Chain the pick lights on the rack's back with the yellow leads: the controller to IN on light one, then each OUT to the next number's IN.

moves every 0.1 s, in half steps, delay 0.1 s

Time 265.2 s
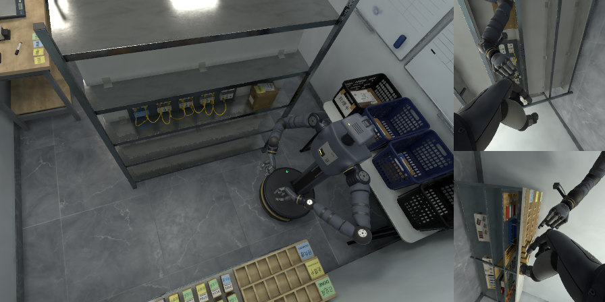C563 R619893413436557449563500422013t515527625i515567625m506544574r490540566l479539560e664899517 L638893371419557487516501401013t515473624i515434625m506456574r490460566l479461559e730829302

B478500500
B486500500
B493500500
B498500498
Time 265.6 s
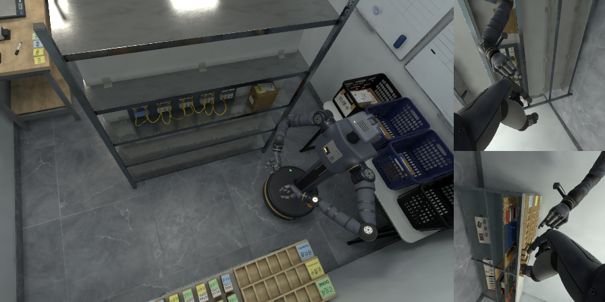C563 R626893416436557449562500422013t515527625i515567625m506544574r490540566l479539560e670899520 L644893374419557487516501401013t515473624i515434625m506456574r490460566l479461559e736829304

B500500492
B500500483
B500500474
B501500466
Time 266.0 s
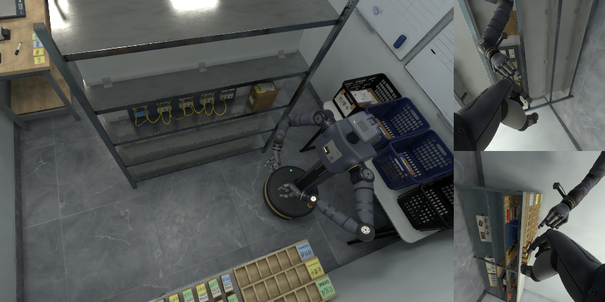C563 R624893421434557452559500419013t515527625i515567625m506544574r490540566l479539560e674899523 L641893378419558491511501401013t515473624i515434625m506456574r490460566l479461559e730829305

L499500503 B500500459
R499500503 B500500452
B500500446
R501500502 L501498502 B500500440
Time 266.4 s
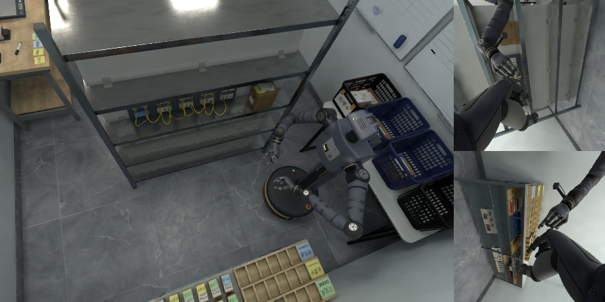C563 R622893436428557460549500413013t515527625i515567625m506544574r490540566l479539560e683899530 L634893392418558501499501400013t515473624i515434625m506456574r490460566l479461559e716829307

B500500435
B500500430
B500500427
R501500502 L499500503 B500500423
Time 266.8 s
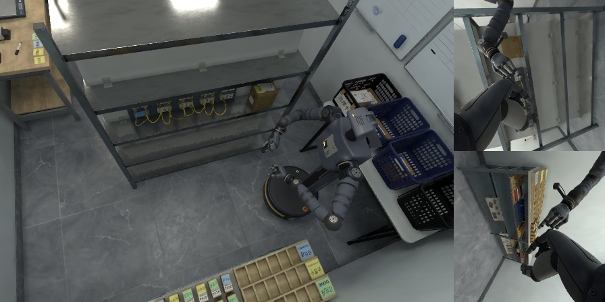C563 R623893462422557476530500405013t515527625i515567625m506544574r490540566l479539560e701899541 L625893416420558518479501402013t515473624i515434625m506456574r490460566l479461559e689829316

B500500421
B500500419
B500500418
B500500418
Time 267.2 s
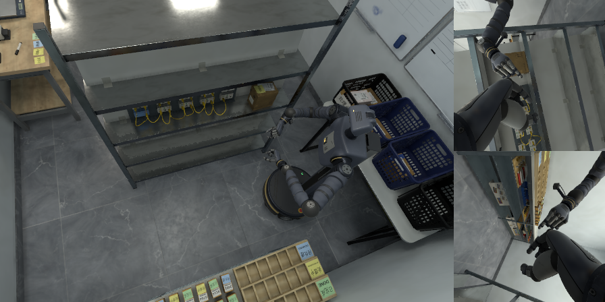C563 R631894491418557495506500400013t515527625i515567625m506544574r490540566l479539560e726899549 L622893446427558537456501410013t515473624i515434625m506456574r490460566l479461559e660829333

B500500419
B500500421
B500500424
B500500427
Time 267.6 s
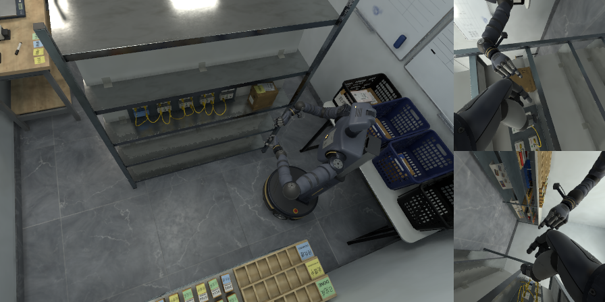C563 R646894517419557515481500402013t515527625i515567625m506544574r490540566l479539560e752899550 L626893476438558553435501424013t515473624i515434625m506456574r490460566l479461559e635829358

B500500431
L501500497 B500500435
B500500441
B500500447
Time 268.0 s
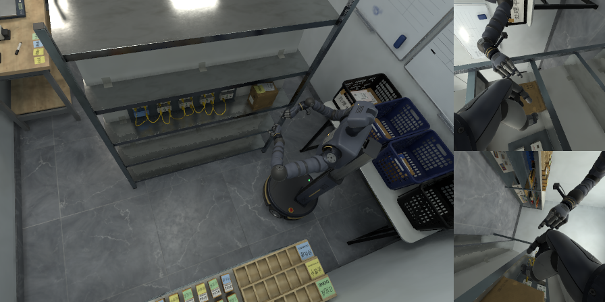C563 R664894536424557532461500408013t515527625i515567625m506544574r490540566l479539560e775899546 L636893500450558565421501439013t515473624i515434625m506456574r490460566l479461559e619829383

R499498498 B500500454
B500500461
R499500498 L499500498 B500500468
B500500476
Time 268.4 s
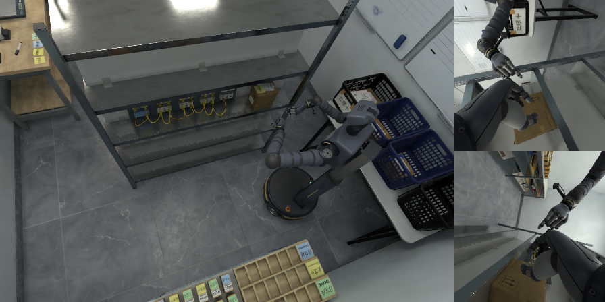C563 R677893546429557542449500414013t515527625i515567625m506544574r490540566l479539560e789899541 L644893514460558571413501450013t515473624i515434625m506456574r490460566l479461559e612829402

R499500498 B500500484
R497500499 L499498498 B500500492
hold
R499500498 L499500498
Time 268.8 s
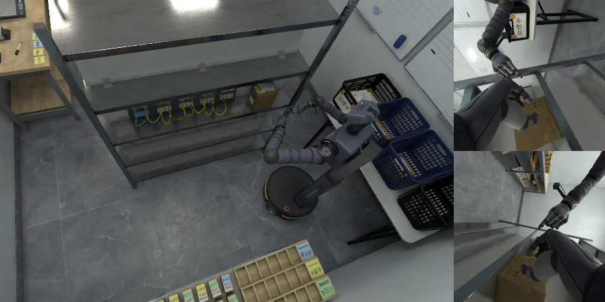C563 R681893549431557545445500416013t515527625i515567625m506544574r490540566l479539560e794899539 L647893518463558573411501454013t515473624i515434625m506456574r490460566l479461559e610829409

hold
hold
R503502501498502501500t500499500
R518510504489512501500
